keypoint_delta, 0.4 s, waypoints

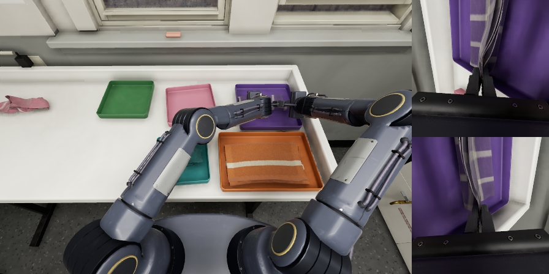R 388 677 643, 0 69 73, -1 -73 69, 4. L 198 675 643, -1 68 73, 0 73 -68, 5. Base. Head 0 56. Camera 749, 0 83 56, 100 0 0

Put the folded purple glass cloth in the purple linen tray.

R500516479501527460501540460 L499517480501529459501542459 B500500500 E500500
